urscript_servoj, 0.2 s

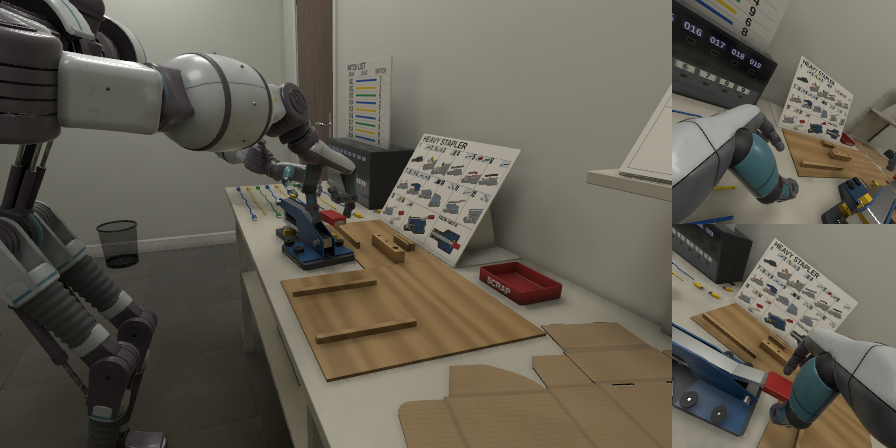R joints 91 69 -79 122 53 -55 43, 653 -256 134, 1 1 -100, 95 33 1, 35, tips 21 20 153, 22 96 155, 9 54 93. L joints 59 70 -69 118 -13 -10 149, 626 165 83, 15 -88 -44, -98 -17 0, 34, tips 21 -20 153, 21 -95 154, 9 -55 93. Torso joints 469. Camera 534 -1143 385, 14 95 -30, 99 -14 0
servoj([1.5906, 1.2032, -1.3814, 2.1279, 0.9297, -0.9564, 0.7428]) # right
rq_move(180) # right
set_thumb([0.021, 0.020, 0.153]) # right
set_index([0.022, 0.096, 0.155]) # right
set_middle([0.009, 0.054, 0.093]) # right
servoj([1.0320, 1.2144, -1.1972, 2.0650, -0.2273, -0.1757, 2.5966]) # left
rq_move(181) # left
set_thumb([0.021, -0.020, 0.153]) # left
set_index([0.021, -0.095, 0.154]) # left
set_middle([0.009, -0.055, 0.093]) # left
set_torso([0.469])

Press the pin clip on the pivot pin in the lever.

servoj([1.5963, 1.2046, -1.3770, 2.1309, 0.9383, -0.9633, 0.7399]) # right
set_index([0.021, -0.096, 0.154]) # left
